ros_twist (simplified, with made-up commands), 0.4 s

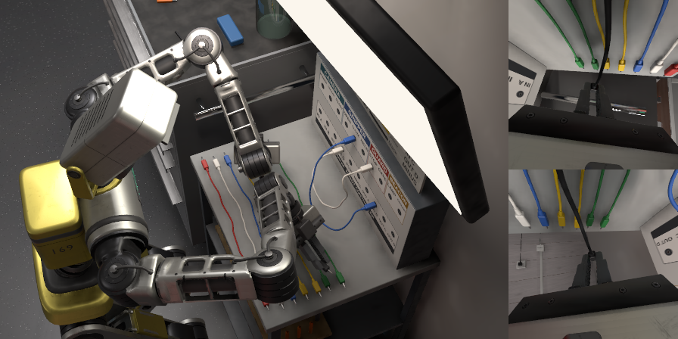R 471 -209 98, 38 -64 -67, 87 49 2, 12. L 432 163 75, 22 71 -67, -96 29 -1, 12. Base. Camera 123 -915 1603, 15 54 -83, 96 -28 -1

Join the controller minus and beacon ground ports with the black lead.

right_twist: {linear: {x: -0.043, y: -0.008, z: 0.103}, angular: {x: -0.01, y: 0.03, z: 0.69}}
right_gripper: {position: 0.000}
left_twist: {linear: {x: -0.036, y: -0.143, z: 0.044}, angular: {x: 0.00, y: 0.00, z: -0.71}}
left_gripper: {position: 0.000}
cmd_vel: {linear: {x: 0.000, y: 0.000}, angular: {z: 0.000}}
